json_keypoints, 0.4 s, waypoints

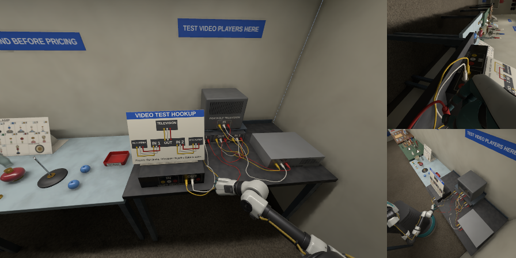R 418 -323 51, 72 -23 -65, 24 97 -7, 0, tips 15 37 125, 16 58 127, 7 45 65, -10 42 59, -21 41 53. Base. Head -21 32. Camera 85 -38 689, 77 -31 -56, -37 -93 1
{"arm": {"points": [331.5, -295.4, 129.3, 415.7, -332.2, 51.4, 420.5, -312.8, 50.0], "thumb": [15.4, 36.7, 125.0], "index": [16.0, 58.4, 126.5], "middle": [6.8, 44.8, 65.4], "ring": [-9.8, 41.7, 59.0], "little": [-21.1, 41.0, 53.4]}, "base": [0.0, 0.0, 0.000], "head": [-0.374, 0.565]}

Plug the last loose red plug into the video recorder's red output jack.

{"arm": {"points": [339.9, -241.9, 131.0, 425.7, -276.6, 54.1, 430.6, -257.3, 53.4], "thumb": [16.9, 46.5, 122.1], "index": [17.6, 48.6, 123.7], "ring": [-9.9, 41.8, 58.4], "little": [-21.2, 41.0, 53.1]}, "base": [-0.1, 0.1, 0.000]}
